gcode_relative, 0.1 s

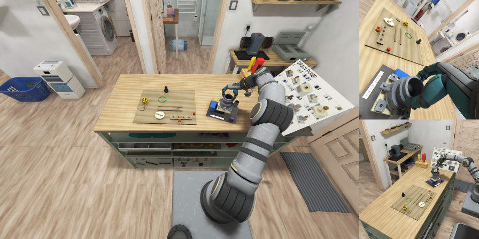R 594 -142 144, 3 -1 -100, 65 76 1, 47, tips 13 7 105, 20 66 105, 6 68 106. Base. Head 0 53. Camera 14 158 678, 60 0 -80, 0 -100 0

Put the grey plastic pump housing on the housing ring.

G91 G1 X0.1 Y-0.4 Z-1.9 A0.0 B0.0 C0.0 S32.2
